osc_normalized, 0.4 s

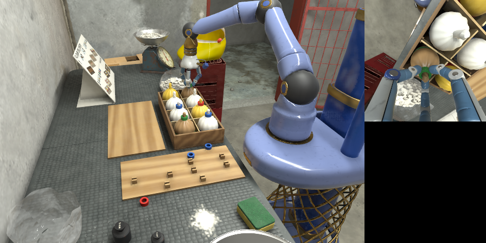R 310 -463 117, 2 0 -100, 99 11 2, 20, tips 0 -17 146, 15 9 146, -17 10 146. Base. Camera 591 661 632, -18 -83 -53, -98 22 -1

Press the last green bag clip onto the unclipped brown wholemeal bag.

[0.000, 0.000, 0.000, 0.000, 0.000, 0.000, 0.63, 0.003, -0.046, 0.013, 0.055, 0.024, 0.017, -0.064, 0.032, 0.021, 0.000, 0.000, 0.000]
